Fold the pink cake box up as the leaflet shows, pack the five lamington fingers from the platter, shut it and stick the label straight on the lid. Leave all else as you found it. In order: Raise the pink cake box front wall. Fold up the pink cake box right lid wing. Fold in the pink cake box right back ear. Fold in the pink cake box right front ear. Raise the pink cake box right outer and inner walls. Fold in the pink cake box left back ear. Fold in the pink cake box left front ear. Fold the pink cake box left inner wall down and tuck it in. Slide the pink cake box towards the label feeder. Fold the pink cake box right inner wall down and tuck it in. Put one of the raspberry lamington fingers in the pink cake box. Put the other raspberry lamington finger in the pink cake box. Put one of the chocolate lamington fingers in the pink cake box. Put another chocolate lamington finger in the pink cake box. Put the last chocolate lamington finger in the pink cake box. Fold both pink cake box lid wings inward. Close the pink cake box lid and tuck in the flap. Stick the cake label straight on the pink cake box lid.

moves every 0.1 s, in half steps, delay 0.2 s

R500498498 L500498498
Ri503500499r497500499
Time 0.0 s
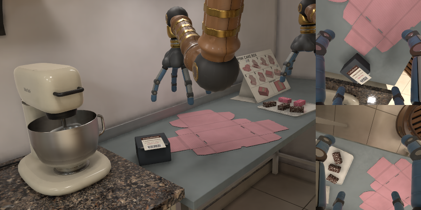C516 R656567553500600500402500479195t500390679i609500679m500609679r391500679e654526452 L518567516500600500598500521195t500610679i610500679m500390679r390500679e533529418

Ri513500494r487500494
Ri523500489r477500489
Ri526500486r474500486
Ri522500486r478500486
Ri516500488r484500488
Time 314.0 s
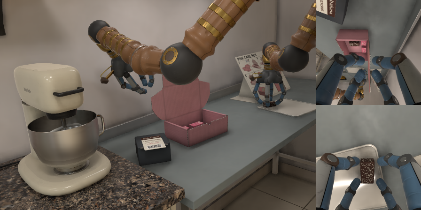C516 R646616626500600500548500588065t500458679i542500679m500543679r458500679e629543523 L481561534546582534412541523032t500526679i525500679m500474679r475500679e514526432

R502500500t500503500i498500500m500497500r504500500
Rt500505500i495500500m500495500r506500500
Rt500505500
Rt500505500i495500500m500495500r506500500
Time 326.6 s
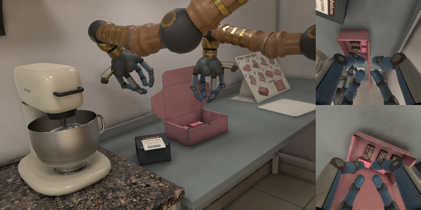C516 R548581549492599512402495480034t500473679i526500679m500527679r473500679e619523459 L481561534547582534412541523032t500526679i525500679m500474679r475500679e516505429

hold
hold
Re503506516
R502498500e516522529
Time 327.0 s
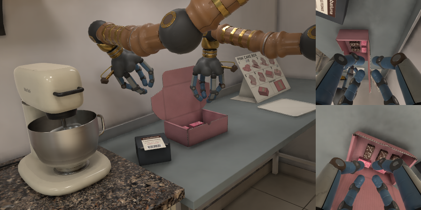C516 R547581549492599512402495480034t500473679i526500679m500527679r473500679e619523459 L481561534546582534412541523032t500526679i525500679m500474679r475500679e516505429

Re525530539
Re527532542
Re525528543
Re523524541
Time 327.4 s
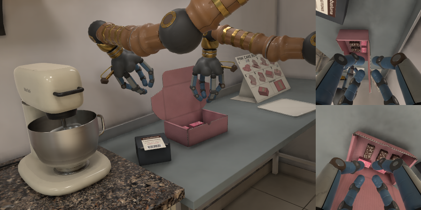C516 R547581549493599512402495480034t500473679i526500679m500527679r473500679e623527463 L481561534547582534412541523032t500526679i525500679m500474679r475500679e516505429

Re521520541
Re521520541
Re519516541
Re519514539
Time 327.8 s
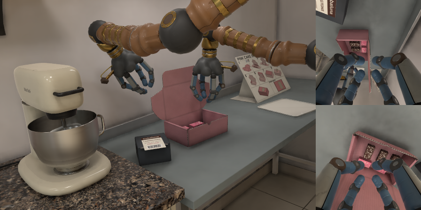C516 R547581549493599512402495480034t500473679i526500679m500527679r473500679e629534471 L481561534546582534412541523032t500526679i525500679m500474679r475500679e516505429

Re516512537
Re514510537
Re514508537
Re512506535
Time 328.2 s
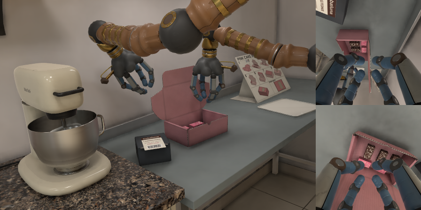C516 R547581549493599512402495480034t500473679i526500679m500527679r473500679e634538479 L481561534546582534412541523032t500526679i525500679m500474679r475500679e516505429

Re512506535
Re510504533
Re510504533
Re510502533
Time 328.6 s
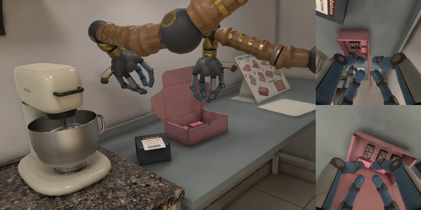C516 R547581549493599512402495480034t500473679i526500679m500527679r473500679e638540487 L481561534546582534412541523032t500526679i525500679m500474679r475500679e516505429

Re508502534
Re508500530
hold
R504498500
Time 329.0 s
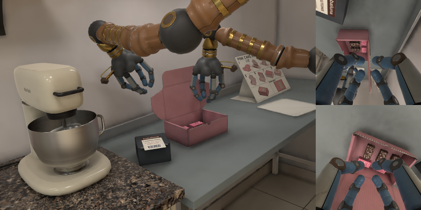C516 R547581549492599512402495480034t500473679i526500679m500527679r473500679e642542493 L481561534546582534412541523032t500526679i525500679m500474679r475500679e516505429

hold
hold
R502488500500494500500
R502476502502488500500
R500462504502480498500
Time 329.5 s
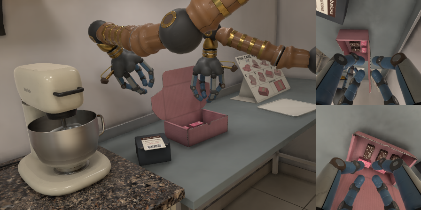C516 R547581549492599512402495480034t500473679i526500679m500527679r473500679e643542495 L481561534547582534412541523032t500526679i525500679m500474679r475500679e516505429

R498452506502476498500t500501500i499500500m500499500r501500500
R497446508504472498500i500500501
R495448510504470496500i500500501
R495450510504470496500i501500500
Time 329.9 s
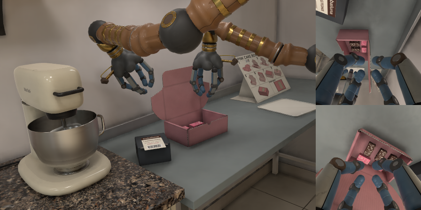C516 R547574549491599512406496466034t500473679i526500679m500527679r474500679e641541497 L481561534547582534412541523032t500526679i525500679m500474679r475500679e516505429

R493452510504470496500i500500499
R493456510502470496500r499500500
R493458510502470496500r500500501
R493460510502472498500r500500501e468478502
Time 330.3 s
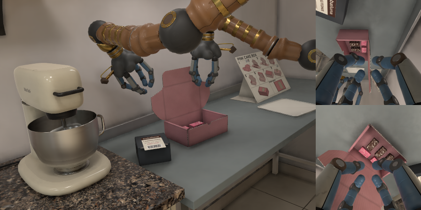C516 R545563552491599513416500445032t500474679i526500679m500526679r474500679e636537500 L481561534547582534412541523032t500526679i525500679m500474679r475500679e516505429

R491460513502472498500r501500500e452472469
R491462513502470496500r500500499e437464448
R493464510502470494500e435458448
R493466510500470494500e437454462
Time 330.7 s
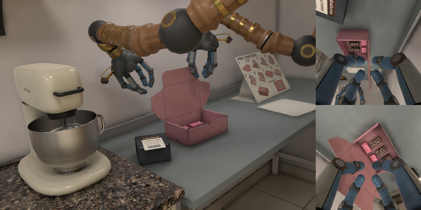C516 R542554555491599512431502428032t500474679i526500679m500526679r474500680e630533499 L481561534546582534412541523032t500526679i525500679m500474679r475500679e516505429

R491466515500470494500e442452476
R489468519500470494500e449452491
R487472521502470494500e458454505
R485480523500472494500e463456514
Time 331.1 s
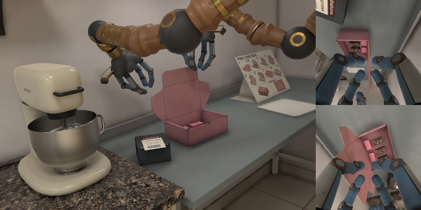C516 R540547557492599509450504414032t500474679i526500679m500526679r474500678e617524490 L481561534547582534412541523032t500526679i525500679m500474679r475500679e516506429

R484488525497474492500
R476494534493476490500
R470500540489480491500
R474502540488486493500e465438554
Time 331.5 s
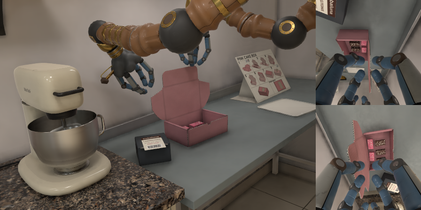C516 R536543562496600506470505405032t500474679i526500679m500526679r474500678e609515493 L481561534546582534412541523032t500526679i525500679m500474679r475500679e516505429

R482504531492490497500
R491500517496494498500
hold
hold
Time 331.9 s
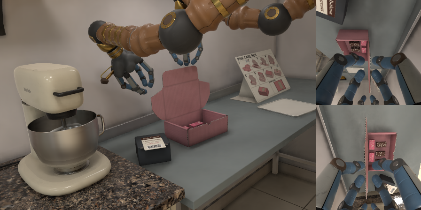C516 R529544570502600498483498402032t500474679i526500679m500526679r474500678e603504504 L481561534546582534412541523032t500526679i525500679m500474679r475500679e516506429

hold
R502512502t500501500i499500500m500499500r501500500
R500526504498500500500t500504498i495500498m500495498r504500498
R500536502t500502500i499500500m500498500r501500500
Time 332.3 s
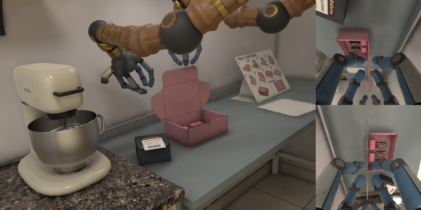C516 R529543571503600497483498401032t500474679i526500679m500526679r474500678e602503505 L481561534546582534412541523032t500526679i525500679m500474679r475500679e516506429

R502540500t500502499i497500499m500497499r503500499
R506538500t500508496i489500494m500488494r512500494
R508530499t500503501i497500501m500497501r503500501
R508518497m500499502
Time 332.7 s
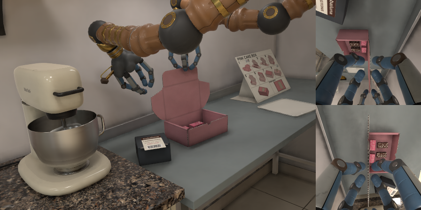C516 R529551571503600496484497401027t500477678i524500678m500523678r476500678e603504506 L481561534547582534412541523032t500526679i525500679m500474679r475500679e516506429

R506508498t500499503i503500504m500502504r497500504
Rt500502499i498500499m500498499r502500499
Rt500509496i488500494m500488494r512500494
Rt500504500i496500500m500497500r504500500
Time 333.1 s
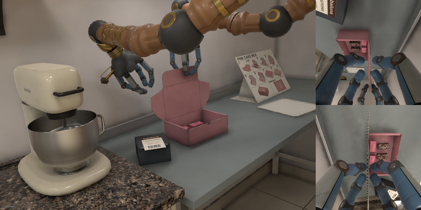C516 R529556571503600496483497401020t500480679i521500679m500520679r479500679e605507505 L481561534546582534412541523032t500526679i525500679m500474679r475500679e516506429

Rm500498502
Rt500499500i501500500m500499499r499500500
Rt500508494i487500491m500486490r513500491
Rt500520488i473500482m500472481r527500482
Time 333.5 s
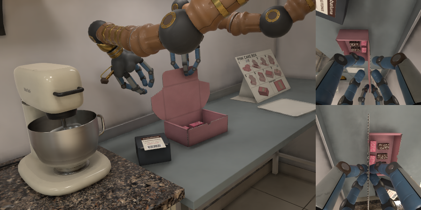C516 R529556571503600497483497401011t500485678i516500678m500515679r484500678e605507505 L481561534547582534412541523032t500526679i525500679m500474679r475500679e516506429

Rt500521488i472500482m499472481r528501482
Ri475500483r525501484
hold
Ri475499482m499473481
Rr524502483
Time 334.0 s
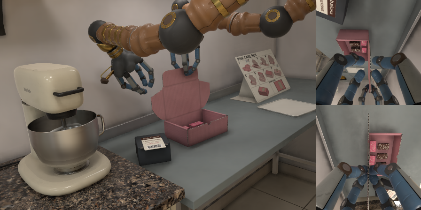C516 R529556571503600497484497401003t500488677i511500675m501511676r489499675e605507505 L481561534547582534412541523032t500526679i525500679m500474679r475500679e516506429

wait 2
R506496498504500504500
R510496493510500507500
R511498489517500511500
R511498487521500515500e525542458
R513500487523500517500
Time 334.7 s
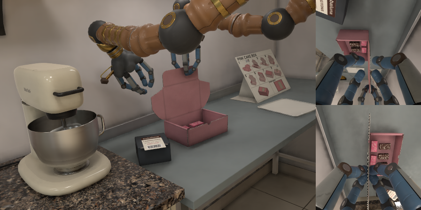C516 R530556571500600500484500401003t500488677i511500675m501511676r489499675e607510503 L481561534547582534412541523032t500526679i525500679m500474679r475500679e516506429

R513502485525500518500
R513504487525500518500
R511502487525500518500
R511504489525500518500
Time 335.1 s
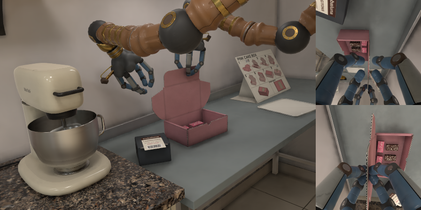C516 R531556568488598517483515403003t500488677i511501675m501511676r489499675e616522492 L481561534547582534412541523032t500526679i525500679m500474679r475500679e516505429

R509504489523500517500t500519487r524504483
R508502494515500509500
hold
hold
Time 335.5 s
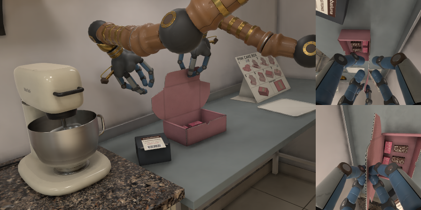C516 R532557566476591534480530407003t500488677i512501675m501511676r489499676e628533486 L481561534547582534412541523032t500526679i525500679m500474679r475500679e516505429

hold
hold
R508502495511500509500i475498482m499473480
R511504491521500515500
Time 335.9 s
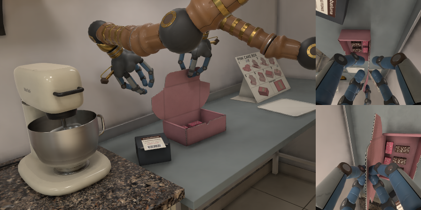C516 R532557566475590536480531407003t500488677i512501675m501511676r489499676e629534486 L481561534547582534412541523032t500526679i525500679m500474679r475500679e516505429

R513506487525500518500
R511510489527500520500
R509510489527500520500i475497483m499472480r524505484
R509512491527500520500
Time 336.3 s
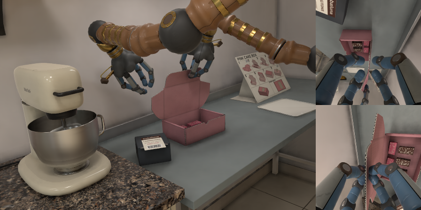C516 R533557565468583546477540411003t500488677i512501675m501511676r489499676e639541483 L481561534547582534412541523032t500526679i525500679m500474679r475500679e516505429

R509514491529500520500m499473481
R509514491527500520500
R510514493525500518500
R508512495521500517500
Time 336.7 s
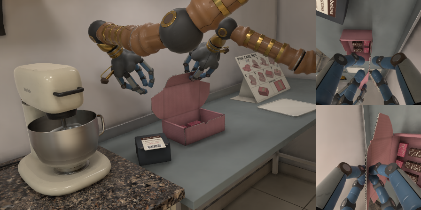C516 R535559563457567561470553421003t500488677i512501675m501511676r489499676e655548481 L481561534547582534412541523032t500526679i525500679m500474679r475500679e516505429

R506510498517500511500i475496483r524506483
R504508498510500507500i474499482
hold
R502502500502498502500
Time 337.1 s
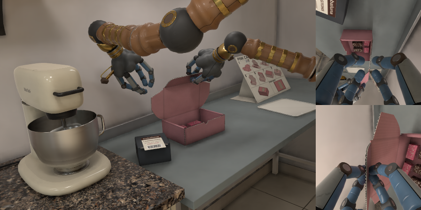C516 R535560563451552570464561429003t500488677i512501675m501510676r489499676e666552481 L481561534547582534412541523032t500526679i525500679m500474679r475500679e516505429

R502502500
hold
hold
R502498502496500498500t500514491i480499487m499479486r518504488
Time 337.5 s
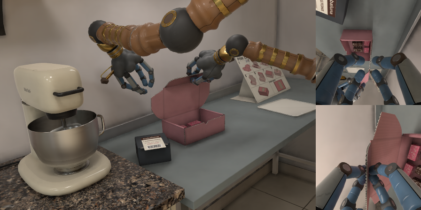C516 R535561562450550571463562430003t500488677i511501675m501511676r489499676e668552481 L481561534547582534412541523032t500526679i525500679m500474679r475500679e516505429

R502494502492500495500t500505497i493500496m500493496r506502496
R504488500487500491500t500499500i501500500m500501500r499500500
R508478494483500487500e453488491
R515464483481500487500
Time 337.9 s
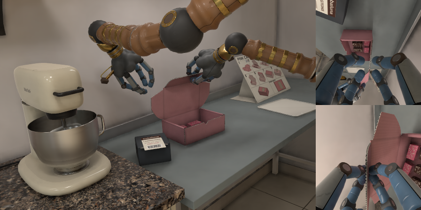C516 R535560563451553569465560428003t500488677i512501676m501511676r488499676e666551481 L481561534546582534412541523032t500526679i525500679m500474679r475500679e516505429

R520452473481500489500t500500499i501500499m500501499r499501499
R525464486484500493500t500496499i504499499m500504499r496501499
R524480502486498499500t500487500i513498501m499512501r487502501
R531488516482496503500t500485501i516498503m499512502r484502502
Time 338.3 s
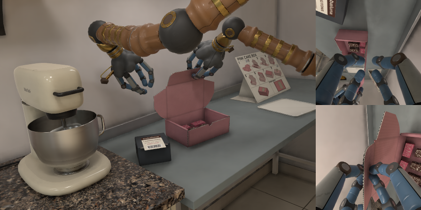C516 R538554559456566561470553421009t500485678i514502676m502513677r486498677e658549480 L481561534547582534412541523032t500526679i525500679m500474679r475500679e516505429

R537488522478494505500t500495501i508499503m499506502r489503502
R540490526476494506500t500498501i503500502m499505501r495501501
R538492526474492506500m499503501r501500501
R536492528474492508500t500499501 L504498502
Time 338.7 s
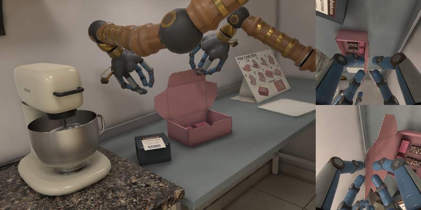C516 R544551561453573550472542414032t500472678i528500678m501524678r472500678e658549482 L481561534547582534412541523032t500526679i525500679m500474679r475500679e516505429

R534496528474492506500 L504498504
R532498532472492502500 L504500506498500502500
R530500534472492498500e449478521 L505500508
R528502536474492498500t500501500i499500500m500499500r501500500 L505500512498502502500
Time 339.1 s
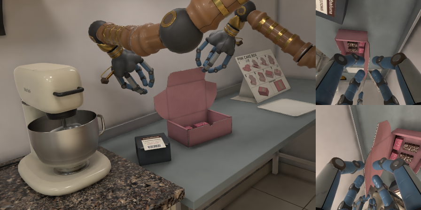C516 R551550566448578533475523406034t500473679i527500679m500527679r473500679e657549486 L481561535547582534412541523032t500526679i525500679m500474679r475500679e516505430

R526504538474494498500 L505500510496502502500
R525506541472494496500 L507502510
R521508541472492496500 L507500512498502502500
R517510543474492496500 L507500512498502502500
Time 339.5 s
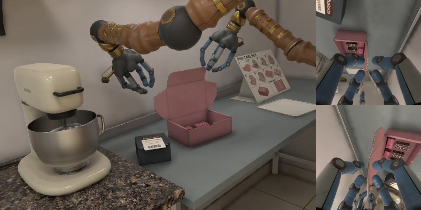C516 R556551573447584513481504402033t500474679i527500679m500526679r473500679e648545492 L482561537546583531411540523032t500526679i525500679m500474679r475500679e516503432

R515512545474494496500 L505500512498500502500
R509514546474494496500 L505500512498500502500
R505518546476494494500 L505500512498502502500
R501522546477494491500e454446567 L505500512498502502500
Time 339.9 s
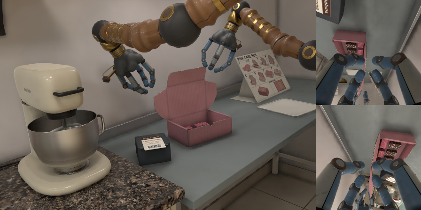C516 R560554582450586492486483402033t500474679i526500679m500526679r474500679e637537503 L482562539545584530411539523032t500526679i525500679m500474679r475500679e516502435

R499526544481494489500 L507500510498500502500
R498524536485496491500 L506498508498500502500
R502520526490498495500 L504498504
R503508512
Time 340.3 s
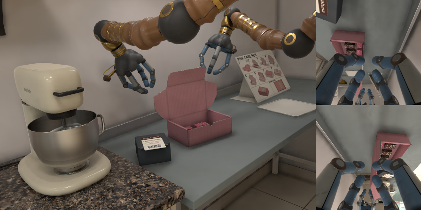C516 R559559592456586474490466406033t500474679i526500679m500526679r474500679e629527517 L482563542544585528411539523032t500526679i525500679m500474679r475500679e516500439

R504500502500500498500
L506496498
hold
hold
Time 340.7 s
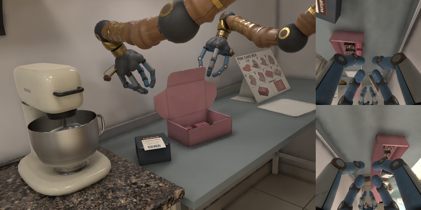C516 R559562595459586469490462408033t500474679i526500679m500526679r474500679e627523522 L482563543544586528411538523032t500526679i525500679m500474679r475500679e516500439

hold
R502500502
R502502502 L506496500
R502500500 L506496500
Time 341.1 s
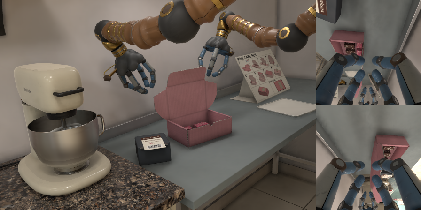C516 R559562595459586469490462408033t500474679i526500679m500526679r474500679e627523522 L482563543544586528411538523032t500526679i525500679m500474679r475500679e516500439

hold
hold
hold
R513498489500502500500 L512500497498502500500
R525500478500504500500 L520502495498506500500
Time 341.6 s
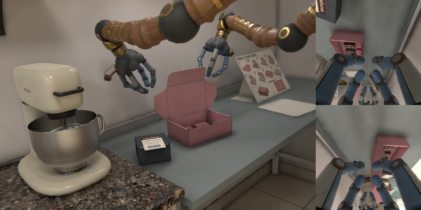C516 R559563595459586469490462408033t500474679i526500679m500526679r474500679e627523522 L483563543544586528411538523032t500526679i525500679m500474679r475500679e516500439

R532504468500506500500 L528506494500510500500
R530508462498508500500 L530510494500510500500
R522514465498510500500 L530518500498508500500
R512520471498508500500t500501500 L528524504498506500500
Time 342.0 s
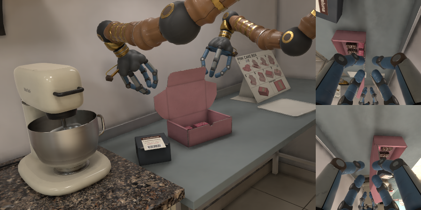C516 R563563592458586471487462408033t500474679i526500679m500526679r474500679e630528518 L485564542545586525412539527032t500526679i525500679m500474679r475500679e517501439

R499530478498504500500t500504498i495500498m500495498r505500498 L524532506t500497499i495500498m500505498r505500498
R485538483t500503500i498500500m500498500r502500500 L521534509t500498500i499500500m500502500r502500500
R481540485t500503498i496500498m500496498r504500498 L521534509t500498499i496500498m500504498r504500498
R485536487t500508496i489500494m500488494r512500494 L520528507t500492496i488500494m500512494r512500494
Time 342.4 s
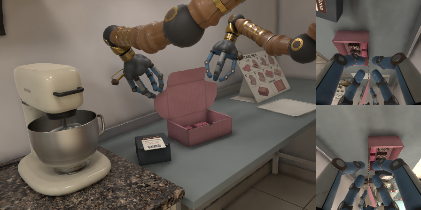C516 R565568585457586472482462409031t500475679i526500678m500525678r474500679e634533511 L491570543546586522413539530031t500525678i525500678m500475678r475500679e519503441

R489528489t500502501i497500501m500497501r503500501 L516520505t500497501i498500501m500502501r502500501
R493520490t500502500i496500499m500496499r504500499 L512514501t500497499i497500499m500504499r504500499
R498510494t500496503i506500504m500506504r494500504 L510508499500500500500t500504503i506500504m500494504r494500504
Rt500501501i500500502m500500502r500500502 Lt500500501i502500502m500498502r498500502
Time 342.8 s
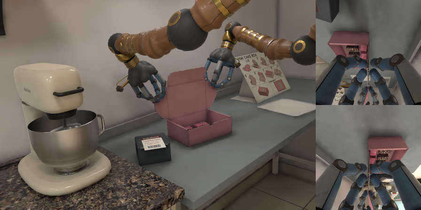C516 R561576582457586472482461410015t500482676i517500675m500517675r483500675e636534509 L494576545546586522413539530016t500519676i516500675m500484675r484500675e521505442

R502500502t500506497i492500496m500492496r508500496 L504498500t500493497i491500496m500509496r509500496
Rt500501501i500500501m500500501r500500501 Lt500499501i500500501m500500501r500500501
Rt500503501i497500501m500497501r503500501 Lt500497501i497500501m500503501r503500501
Ri501500503r495500503 Lr495500503
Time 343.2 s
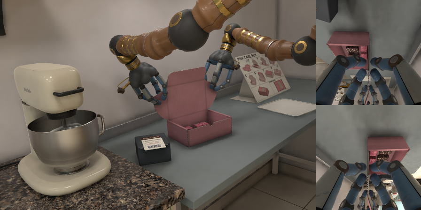C516 R560577582457586472482461410017t500481678i519500678m500518678r481500678e636535509 L495578545547586522413539530019t500519678i519500678m500481678r481500678e522506443

R504498498t500504500i497500501m500497501 Lt500496500i497500501m500503501r497500501
Rt500505500i495500500m500495500 Lt500495500i495500500m500505500
Rt500505500i495500500m500494500 Lt500495500i495500500m500505500
Rt500500499i494500500m500494500 Lt500499500i495500500m500506500
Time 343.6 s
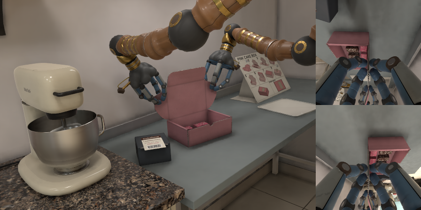C516 R560578582457586472482461410012t500484679i517500679m500516679r481500679e636535509 L495578545546586522413539530013t500516679i517500679m500484679r481500679e522506443

Rt500505497i493500496m500493496r507500497 Lt500495496i493500495m500508495r508500496
Rt500514491i482500487m500481487r519500489 Lt500486491i481500487m500520487r520500489
Rt500523486i472500479m500472478r529500481 Lt500478485i471500478m500529477r530500480
Rt500523485i470499477m500469476r527500482 Lt500478485i471501478m500530477
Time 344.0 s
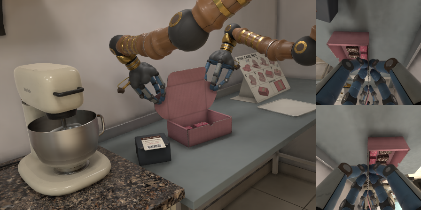C516 R560577582457586472482461410007t500485679i513500680m500512680r481500679e636535509 L495578545546586522413539530007t500514679i513500679m500488680r481500678e522506443

Ri471498479r523502485 Lt500479486r522498485
Rr521502486 Lt500480487i472502480
Rm501469477
Ri471497479
hold
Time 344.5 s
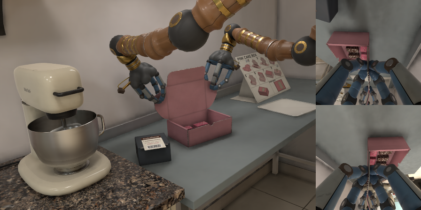C516 R560577582457586472482461410002t500489678i511501677m500511678r488499675e636535509 L495578545547586522413539531002t500511677i511499677m500489678r488501675e522506443

hold
R504496500
L502496496
hold
Ri471496479r521503486 Li472503480m501529478r521497486
R506498500
hold
R506498500500504500500 L504498498500496500500
R506498498500510500500t501521486i471495479m502469477r520504487 L504496496500490500500
R506498496500518500500 L503496492500484502500t501480487i472504480
R507498492500526500500 L505498490500476502500
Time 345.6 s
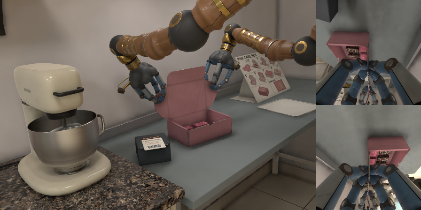C516 R560577582457586473481461410003t500489678i511501677m500511678r488499675e636535508 L495578545546586523413539530002t500511677i511499677m500489678r488501675e522506442

R509498489500532498500 L507498488500468500500e507532457
R509498485500534498500 L509498485500464500500
R509498485502536500500 L509498485500462502500
R509498485502538500500 L513498487498462502500t501480486i472505479m501530477r520497487
